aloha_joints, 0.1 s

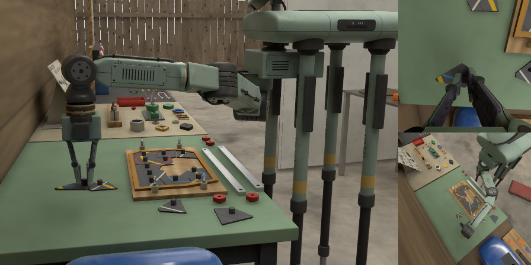R joints -64 108 97 52 -108 -96 -81, 751 401 89, 0 1 -100, -100 -6 0, 12. Torso joints 618. Base. Camera 691 1445 428, -19 -96 -22, -98 20 0
[-1.117, 1.893, 1.693, 0.913, -1.889, -1.667, -1.419, 0.10, 0.618, 0.000, 0.000, 0.000]

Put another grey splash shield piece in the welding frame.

[-1.249, 1.916, 1.625, 1.165, -1.907, -1.658, -1.187, 0.00, 0.617, 0.000, 0.000, 0.000]
